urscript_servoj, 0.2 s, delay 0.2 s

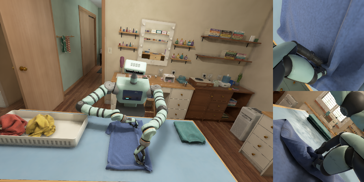R joints 73 55 -63 120 104 -36 -14, 424 24 832, -1 42 -91, 0 91 42, 0, tips 12 41 101, 18 48 106, 1 45 105. L joints 96 23 -55 43 94 -84 -41, 729 54 828, 42 38 -82, 0 91 42, 0, tips 14 -39 102, 18 -49 106, 2 -39 103. Torso joints 129. Base. Camera 1221 -96 1514, -91 11 -41, 7 99 11
servoj([1.2778, 0.9650, -1.0954, 2.1002, 1.8083, -0.6247, -0.2499]) # right
rq_move(255) # right
set_thumb([0.012, 0.041, 0.101]) # right
set_index([0.018, 0.048, 0.106]) # right
set_middle([0.001, 0.045, 0.105]) # right
servoj([1.6803, 0.3960, -0.9534, 0.7549, 1.6432, -1.4670, -0.7176]) # left
rq_move(255) # left
set_thumb([0.014, -0.039, 0.102]) # left
set_index([0.018, -0.049, 0.106]) # left
set_middle([0.002, -0.039, 0.103]) # left
set_torso([0.129])
set_base([0.000, 0.000, 0.0000])

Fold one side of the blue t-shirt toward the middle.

servoj([1.2765, 0.9675, -1.0937, 2.1014, 1.8116, -0.6252, -0.2535]) # right
set_thumb([0.018, 0.069, 0.082]) # right
set_index([0.016, 0.020, 0.089]) # right
set_middle([0.004, 0.033, 0.098]) # right
servoj([1.6829, 0.3886, -0.9543, 0.7473, 1.6402, -1.4641, -0.7185]) # left
set_thumb([0.019, -0.070, 0.080]) # left
set_index([0.016, -0.020, 0.090]) # left
set_middle([0.004, -0.032, 0.098]) # left
set_base([0.000, 0.000, 0.0001])
